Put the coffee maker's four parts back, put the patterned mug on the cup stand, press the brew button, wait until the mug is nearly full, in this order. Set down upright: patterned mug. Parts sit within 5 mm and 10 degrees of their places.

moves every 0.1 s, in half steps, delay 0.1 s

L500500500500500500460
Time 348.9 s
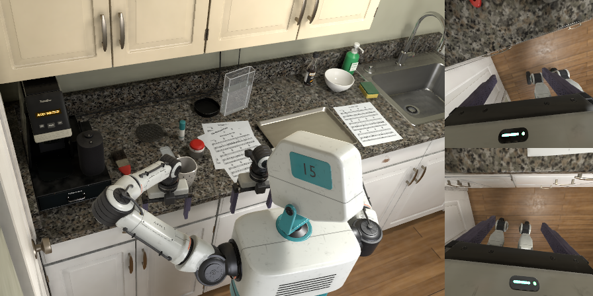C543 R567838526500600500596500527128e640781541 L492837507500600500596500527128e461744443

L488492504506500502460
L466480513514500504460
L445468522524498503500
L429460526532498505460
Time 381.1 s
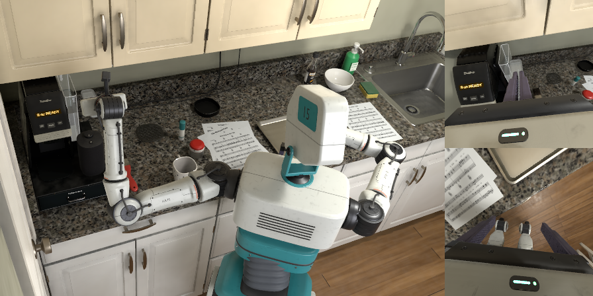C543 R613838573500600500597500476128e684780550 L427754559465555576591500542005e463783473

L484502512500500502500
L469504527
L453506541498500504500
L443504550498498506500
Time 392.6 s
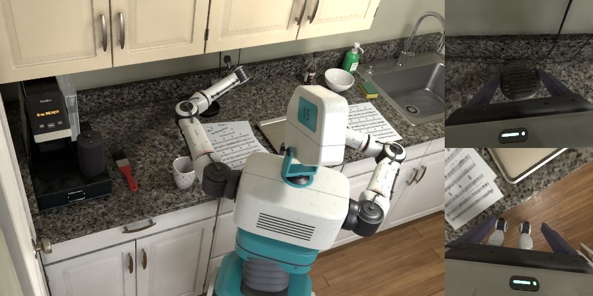C543 R613838573500600500597500477128e684780550 L525823676460574554581500559108e503782582

L494562512
L496554510
L498538508e502508500
L498526504e502506500
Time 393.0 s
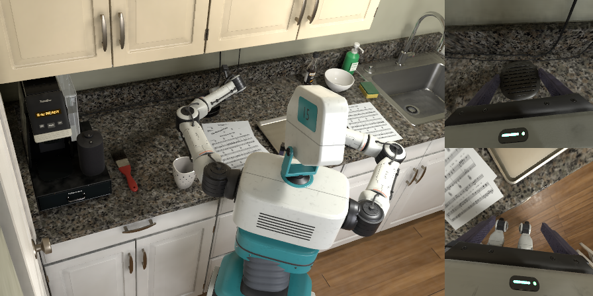C543 R613838573500600500597500477128e684780550 L524836679460574554581500559108e504788583

L500516500e500504500
L500518498e500506500
L500510500
L500502500
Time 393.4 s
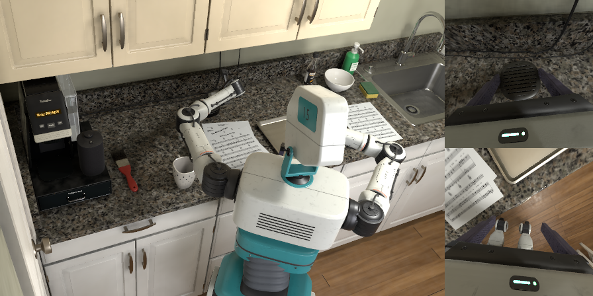C543 R613838573500600500597500477128e684780550 L523841679460574554581501559108e504789583

hold
hold
L500500500500500500520
hold
L500500500
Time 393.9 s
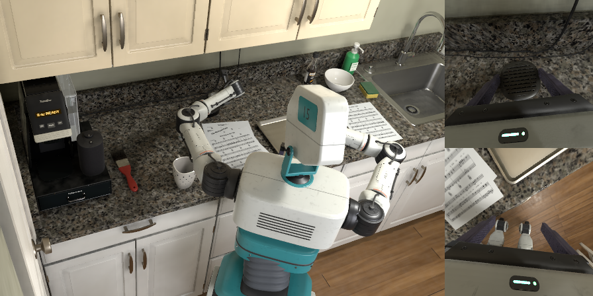C543 R613838573500600500597500477128e684780550 L524842679460574554581500558109e504789583

hold
L500502500
L500512500
L500520500
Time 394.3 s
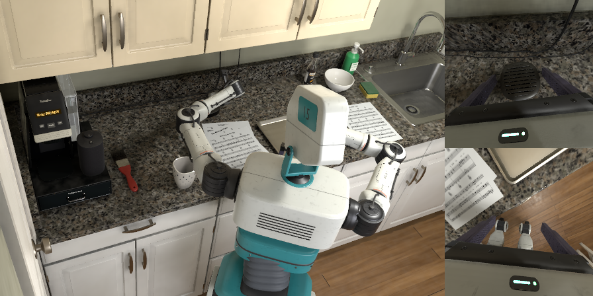C543 R613838573500600500597500477128e684780550 L524842679460574554581500559128e504790583

L502524500
L502522500
L500514500
L500506500
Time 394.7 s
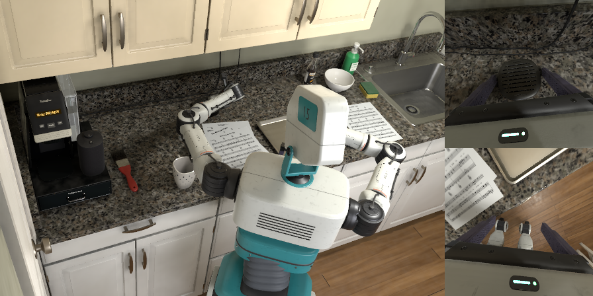C543 R613838573500600500597500477128e684780550 L524846679460574554581500558128e505792583

hold
L500500500500500500462
hold
hold
hold
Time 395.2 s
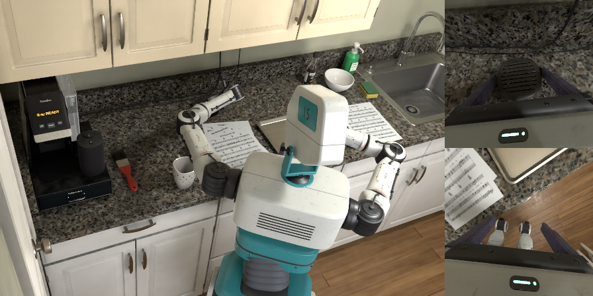C543 R613838573500600500597500477128e684780550 L524847679460574554581500558122e505792583

hold
hold
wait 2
L500478500
L498454498500502500500
